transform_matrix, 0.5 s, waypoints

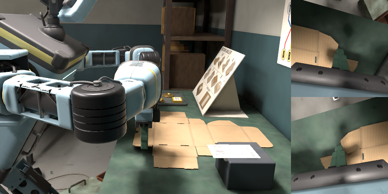R 427 -155 893, 0 -1 -100, 6 100 -1, 0. L 445 186 893, 1 2 -100, 5 100 2, 0. Base. Camera 422 -941 1253, 1 97 -26, 100 0 1
right matrix: -0.998 0.058 0.001 0.427 0.058 0.998 -0.015 -0.155 -0.002 -0.015 -1.000 0.893; gripper: 0.000
left matrix: -0.999 0.052 0.005 0.445 0.053 0.998 0.017 0.186 -0.005 0.017 -1.000 0.893; gripper: 0.000
base: 0.000 0.000 0.000

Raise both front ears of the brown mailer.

right matrix: -0.999 0.054 0.001 0.427 0.054 0.998 0.017 -0.133 0.000 0.017 -1.000 0.917
left matrix: -0.999 0.053 -0.002 0.444 0.053 0.998 -0.016 0.163 0.001 -0.016 -1.000 0.918
